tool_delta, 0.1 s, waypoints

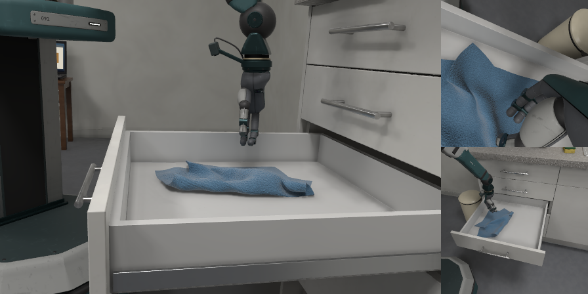R 61 165 802, -12 80 -59, 24 60 76, 28, tips 15 25 124, 21 68 126, 4 69 126. Camera 738, 1 23 97, 100 -5 0

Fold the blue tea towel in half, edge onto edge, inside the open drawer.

R484502499500506520501t500500500i500500500m500501500
